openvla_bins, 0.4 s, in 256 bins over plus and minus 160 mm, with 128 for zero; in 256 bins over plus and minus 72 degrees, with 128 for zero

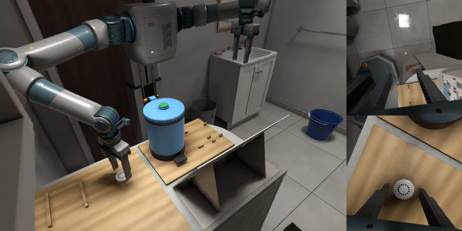R -211 227 759, 5 83 56, 79 31 -53, 73. L 342 -290 947, 5 83 56, 53 46 -72, 60. Base. Camera 655, -5 -83 -56

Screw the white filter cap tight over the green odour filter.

128 135 132 128 128 128 146 128 128 128 128 128 128 120 128 128 128
